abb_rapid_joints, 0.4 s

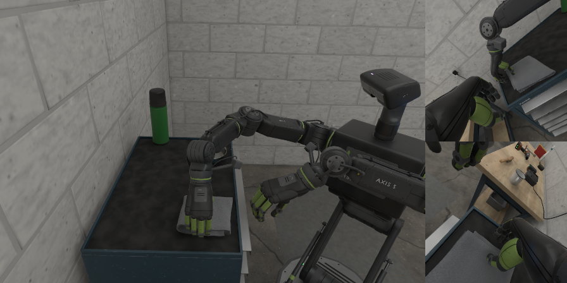R joints 112 33 -114 53 124 -69 -30, 623 -252 46, -14 -14 -98, 69 70 -19, 36, tips 15 21 124, 21 72 126, 4 72 125, -13 72 122, -27 74 109. L joints 111 12 -87 81 87 -58 31, 537 -105 142, 12 -12 -99, -70 69 -17, 26, tips 15 -26 124, 21 -67 125, 4 -68 126, -13 -68 122, -28 -70 109. Torso joints 348. Camera 1040 188 673, -61 -62 -49, -72 70 2
T_ROB_R: MoveAbsJ [111.9,32.8,-113.6,53.2,124.0,-69.4,-30.4], vmax, fine, tool0;
T_ROB_R: g_MoveTo 35.5;
T_ROB_R: Set_thumb [15.4,21.4,124.2];
T_ROB_R: Set_index [21.1,71.9,125.6];
T_ROB_R: Set_middle [4.1,72.0,125.3];
T_ROB_R: Set_ring [-12.6,72.1,121.7];
T_ROB_R: Set_little [-27.4,73.9,109.2];
T_ROB_L: MoveAbsJ [111.1,12.3,-87.4,80.7,86.9,-58.2,30.8], vmax, fine, tool0;
T_ROB_L: g_MoveTo 26.0;
T_ROB_L: Set_thumb [15.3,-26.5,124.3];
T_ROB_L: Set_index [20.8,-67.3,125.4];
T_ROB_L: Set_middle [4.0,-67.7,125.6];
T_ROB_L: Set_ring [-12.9,-68.2,121.6];
T_ROB_L: Set_little [-28.0,-69.9,108.7];
Set_torso [348.2];

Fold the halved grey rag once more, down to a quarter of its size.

T_ROB_R: MoveAbsJ [110.7,35.6,-113.1,57.1,123.4,-66.7,-29.8], vmax, fine, tool0;
T_ROB_R: g_MoveTo 18.8;
T_ROB_R: Set_thumb [16.5,35.3,121.8];
T_ROB_R: Set_index [21.1,63.1,124.1];
T_ROB_R: Set_middle [4.1,67.8,124.8];
T_ROB_R: Set_ring [-12.6,69.7,121.7];
T_ROB_R: Set_little [-27.4,71.4,109.2];
T_ROB_L: g_MoveTo 26.5;
T_ROB_L: Set_thumb [15.2,-25.9,124.8];
T_ROB_L: Set_index [20.9,-67.2,125.5];
T_ROB_L: Set_middle [4.1,-67.7,125.7];
T_ROB_L: Set_ring [-12.8,-67.6,121.7];
T_ROB_L: Set_little [-27.9,-70.0,108.7];
